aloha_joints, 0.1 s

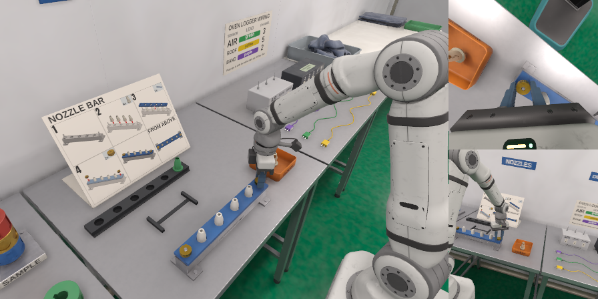R joints 17 17 120 0 43 -53, 472 -127 79, 0 0 -100, -58 81 0, 29. Torso joints 455. Base. Camera 205 504 716, 43 -66 -61, -82 -57 4
[0.301, 0.296, 2.095, 0.003, 0.755, -0.923, 0.26, 0.455, 0.000, 0.000, 0.000]

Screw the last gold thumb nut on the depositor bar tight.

[0.302, 0.299, 2.091, 0.006, 0.754, -0.351, 0.16, 0.455, 0.000, 0.000, 0.000]
